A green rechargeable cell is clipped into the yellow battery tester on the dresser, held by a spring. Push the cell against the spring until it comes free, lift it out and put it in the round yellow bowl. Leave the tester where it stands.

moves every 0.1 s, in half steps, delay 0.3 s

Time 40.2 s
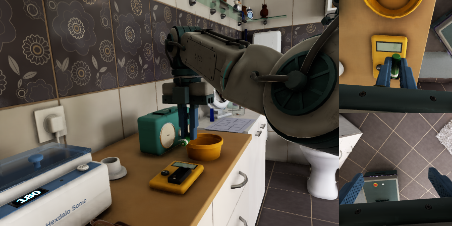C512 R654509473500600500596500528110e678488392 L507544387498600495587500451013e536510303

L545510595486500509500
L538512583489500508500
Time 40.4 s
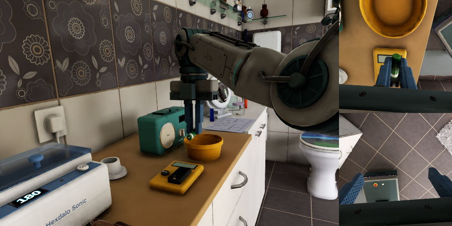C512 R654509473500600500596500528110e678488392 L511544396495599490587499451013e542510315

L530512560492500507500
L522508541
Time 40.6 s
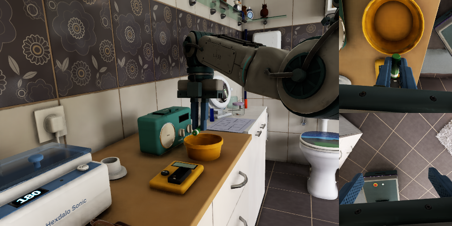C512 R654509473500600500596500528110e678488392 L515545404493599486587500450013e549508325

L511502522
hold
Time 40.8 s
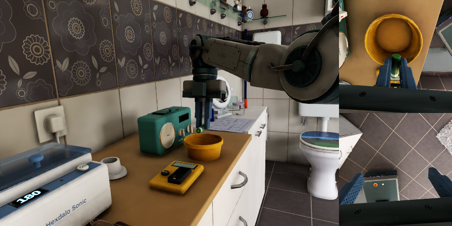C512 R654509473500600500596500528110e678488392 L518546411491598483587500451013e553505334

L502496501500500500500
hold
